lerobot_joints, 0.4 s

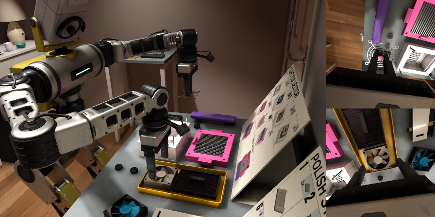R joints 87 39 -86 103 -92 92 -117, 436 -143 873, 0 0 -100, 2 -100 0, 88. L joints 90 57 -77 110 -85 103 55, 410 243 943, 0 0 -100, 1 -100 0, 16. Torso joints 328. Base. Camera 710 -734 1351, -35 83 -43, 93 36 -6
{"right_j1.pos": 87.2, "right_j2.pos": 39.1, "right_j3.pos": -86.4, "right_j4.pos": 103.4, "right_j5.pos": -91.6, "right_j6.pos": 92.1, "right_j7.pos": -117.0, "right_grip.pos": 80, "left_j1.pos": 90.1, "left_j2.pos": 56.6, "left_j3.pos": -76.6, "left_j4.pos": 110.3, "left_j5.pos": -85.0, "left_j6.pos": 102.7, "left_j7.pos": 54.9, "left_grip.pos": 15, "t1.pos": 328.1, "forward.pos": 0.0, "left.pos": 0.0, "turn_left.pos": 0.0}

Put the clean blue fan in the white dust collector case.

{"right_j1.pos": 87.2, "right_j2.pos": 50.8, "right_j3.pos": -85.2, "right_j4.pos": 109.3, "right_j5.pos": -90.7, "right_j6.pos": 93.1, "right_j7.pos": -113.5, "right_grip.pos": 84, "left_j1.pos": 90.1, "left_j2.pos": 56.6, "left_j3.pos": -76.6, "left_j4.pos": 110.3, "left_j5.pos": -85.0, "left_j6.pos": 102.7, "left_j7.pos": 54.9, "left_grip.pos": 10, "t1.pos": 328.1, "forward.pos": -0.1, "left.pos": 0.0, "turn_left.pos": 0.0}
